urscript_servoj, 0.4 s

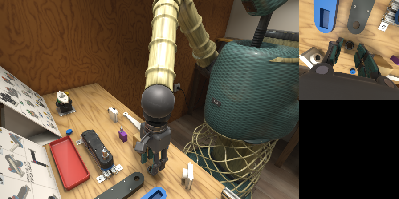R joints 137 -6 45 98 -33 -51 45, 647 191 52, 0 0 -100, 27 -96 0, 44. Torso joints 455. Base. Camera 814 501 485, -37 -79 -49, -92 40 4
servoj([2.3959, -0.1062, 0.7770, 1.7062, -0.5777, -0.8852, 0.7917])
rq_move(156)
set_torso([0.455])
set_base([0.000, 0.000, 0.0000])

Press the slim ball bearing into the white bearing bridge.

servoj([2.3761, -0.1202, 0.7575, 1.7111, -0.5855, -0.8518, 0.7946])
set_base([0.000, 0.000, 0.0001])
